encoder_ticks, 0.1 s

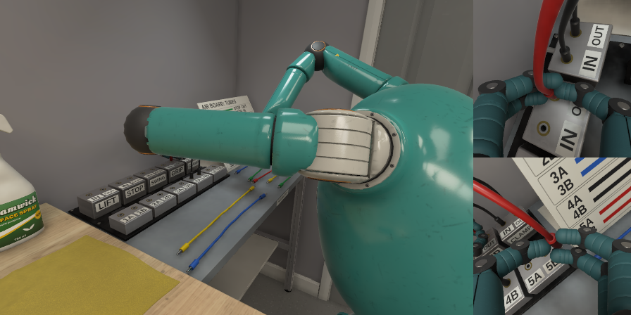R joints 135 33 -120 114 -134 75 65, 574 -47 975, 85 -13 -50, -31 -90 -29, 1, tips 0 -10 130, 12 12 132, -12 5 130. L joints 97 52 -80 71 -81 34 -119, 721 101 931, 52 -50 -69, -82 -50 -27, 0, tips 0 10 129, 12 2 128, -12 -12 131. Torso joints 441. Base. Camera -102 622 1262, 65 -69 -33, -72 -69 3
3581,2427,679,3346,520,2906,2783,1,0,-10,130,12,12,132,-12,5,130,3148,2644,1138,2855,1122,2438,691,0,0,10,129,12,2,128,-12,-12,131,441,0,0,2048

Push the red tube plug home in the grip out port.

3581,2427,679,3343,521,2905,2781,0,0,2,121,12,-7,117,-12,9,133,3137,2635,1136,2844,1121,2433,682,0,0,-6,118,12,11,122,-12,5,122,440,0,0,2048
